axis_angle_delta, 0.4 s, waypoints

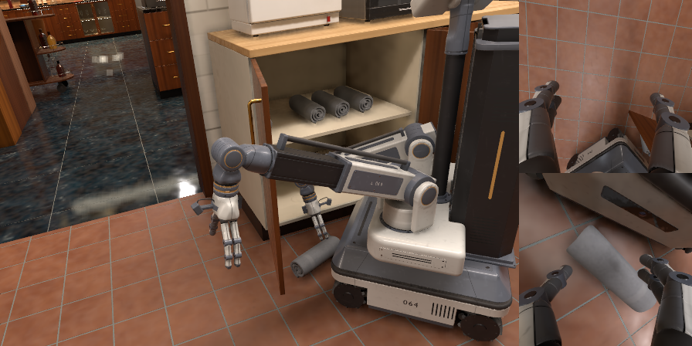R 386 -32 132, -37 15 -92, -36 89 28, 96, tips 0 -57 145, 12 56 147, -12 56 147. L 439 635 541, 13 15 -98, 76 -65 0, 126, tips 0 74 145, 12 -73 147, -12 -73 146. Camera -29 1296 1142, 41 -79 -45, -91 -41 -9

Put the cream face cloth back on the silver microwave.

right position: 0.4 1.9 0.1; rotation: -0.52 -0.04 -0.85 26.1; gripper: 9.6; thumb: 0.0 0.0 0.0; index: 0.0 0.0 0.0; middle: 0.0 0.0 0.0
left position: 0.0 0.0 0.0; thumb: 0.0 0.0 0.0; index: 0.0 0.1 0.0; middle: 0.0 0.1 0.0
